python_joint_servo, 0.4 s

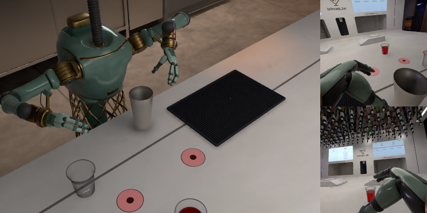R joints 141 98 61 102 -48 -34 11, 433 -302 1125, 47 77 -43, 84 -25 48, 81, tips 13 -10 103, 18 89 104, 3 90 105. L joints 136 60 80 122 102 57 -98, 373 79 1104, 0 -62 -79, -100 -1 0, 81, tips 13 10 103, 18 -89 104, 3 -89 105. Torso joints 643. Camera 1222 -640 1901, -58 49 -65, 64 76 -1
right.servo_j([2.464, 1.706, 1.067, 1.777, -0.840, -0.590, 0.186])
right.gripper.move(0.081)
right.move_thumb(0.013, -0.010, 0.103)
right.move_index(0.018, 0.089, 0.104)
right.move_middle(0.003, 0.090, 0.105)
left.servo_j([2.376, 1.043, 1.397, 2.126, 1.787, 0.997, -1.709])
left.gripper.move(0.081)
left.move_thumb(0.013, 0.010, 0.103)
left.move_index(0.018, -0.089, 0.104)
left.move_middle(0.003, -0.089, 0.105)
torso.move(0.643)

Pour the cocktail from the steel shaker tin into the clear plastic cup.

right.servo_j([2.422, 1.861, 0.947, 1.881, -0.778, -0.274, 0.154])
left.servo_j([2.237, 1.217, 1.325, 2.288, 1.622, 0.727, -1.609])
